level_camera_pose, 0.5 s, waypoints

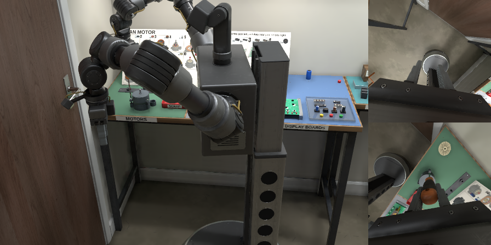R -296 736 1761, 1 100 0, -68 1 73, 31. L -271 660 1039, 0 100 0, -13 0 99, 39. Base. Camera 962, -2 51 86, 100 4 0
R426684690501600500432501573031 L432665510500600500487500599039 B500500500

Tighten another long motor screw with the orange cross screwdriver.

R426684690501600500404501471022
